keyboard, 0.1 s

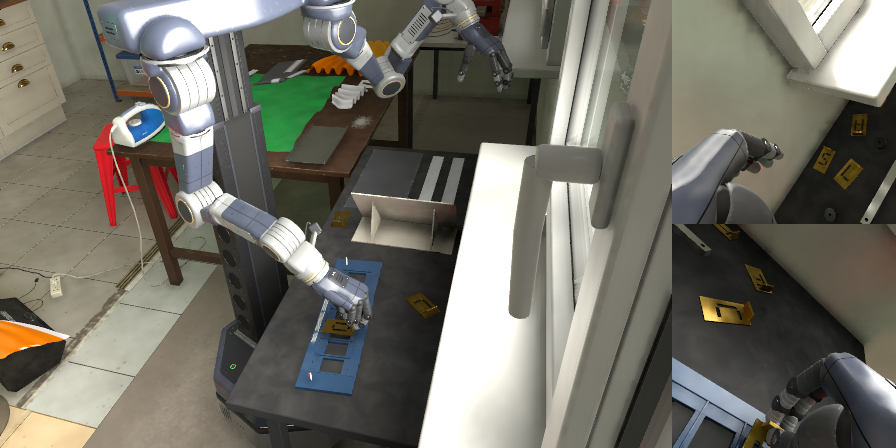R -22 816 811, 6 100 -7, 96 -8 -27, 0, tips 15 39 124, 24 53 125, 6 53 125, -11 43 56, -22 42 51. L 329 521 1332, 0 100 0, -74 0 68, 96, tips 15 12 123, 21 -106 124, 4 -106 125, -13 -107 122, -28 -104 102. Base. Camera 1579, -4 57 82, 100 7 0

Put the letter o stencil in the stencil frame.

R> d1 f1 q2
